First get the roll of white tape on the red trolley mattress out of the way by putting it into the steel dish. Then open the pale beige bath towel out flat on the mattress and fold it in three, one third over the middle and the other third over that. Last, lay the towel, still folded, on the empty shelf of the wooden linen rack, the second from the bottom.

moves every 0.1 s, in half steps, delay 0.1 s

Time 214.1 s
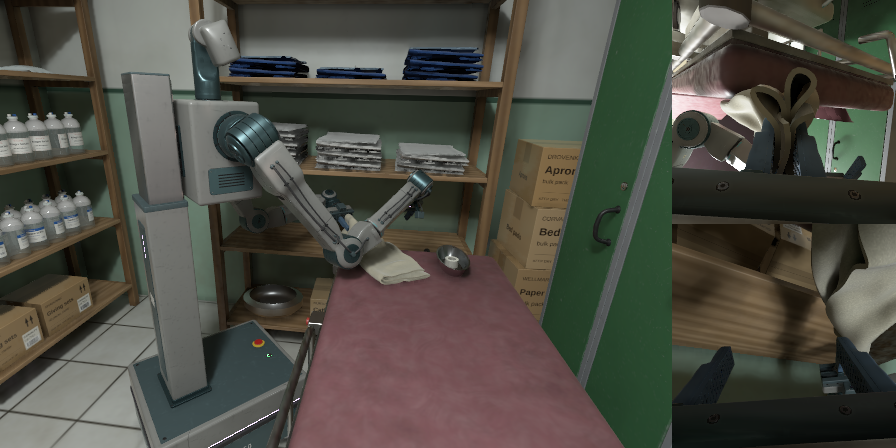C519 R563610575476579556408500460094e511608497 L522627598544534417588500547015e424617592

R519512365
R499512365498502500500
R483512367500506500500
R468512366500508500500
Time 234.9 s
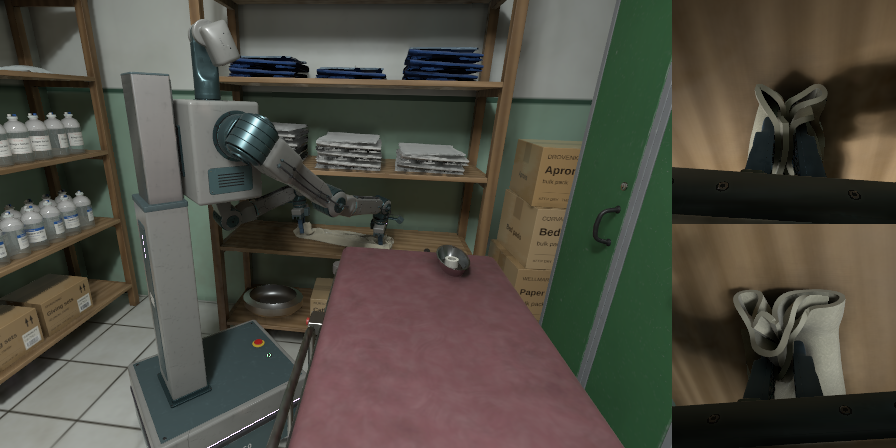C519 R559658639511593535473537411014e499584551 L466658668511599498529499596015e391621613

hold
R503500495498500498516 L496506501501500504515
R501502496498502498532 L496510501501500504531
R501500496 L496512499
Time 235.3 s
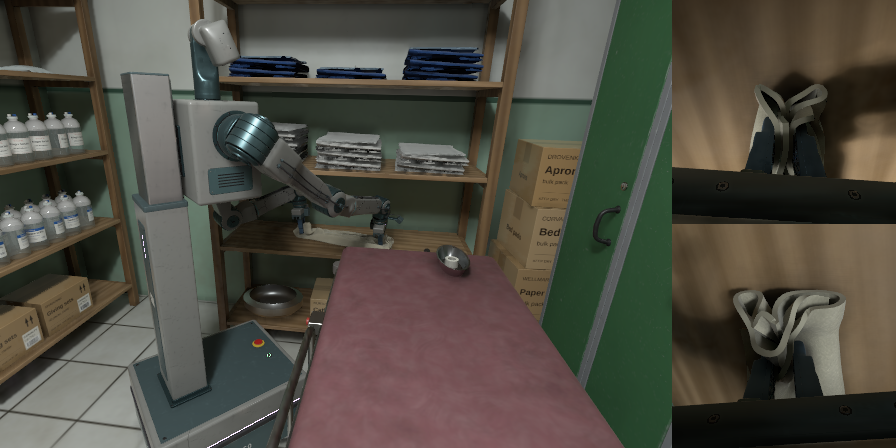C519 R559658639512593534473536411014e499584551 L466658668510599497529500596015e391621613

R501496494500500498540 L496514499501500504540
R503494493500500498540 L496514499500500502540
R499494496500500500538 L500510500500500502540
R497496495 L500504500500500500527
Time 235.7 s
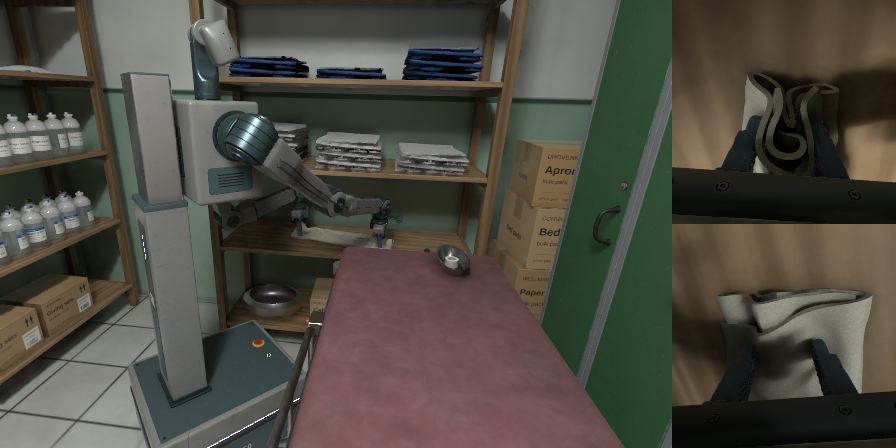C519 R560658639513593534473536411057e498584551 L466660668509600497529500596051e392621613

R497498495500500502517 L500504500500500500525
R499496496
R497498495500500500503
hold
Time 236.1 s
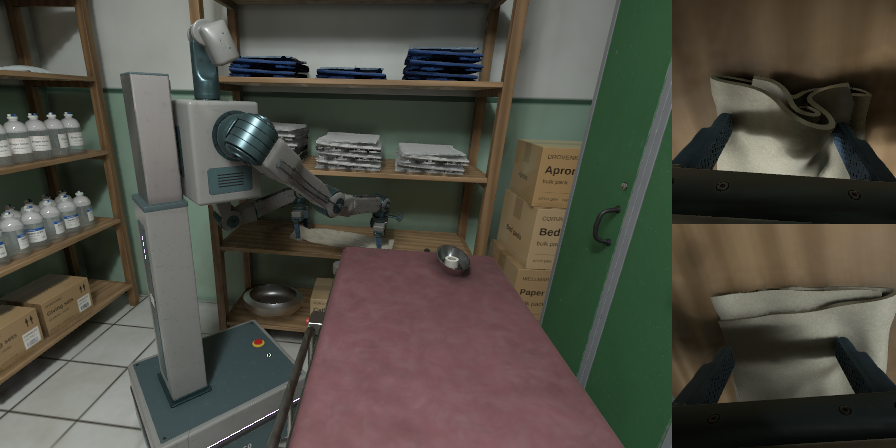C519 R560656639513593534473536411093e498584551 L466661668509600498529500596094e392621613

R497496496500500502500 L500500498
R491486496508500511500 L502488498505498495500
R484474493517498521500 L505476497510496488503
R480466490522496526500 L507466496512494481500
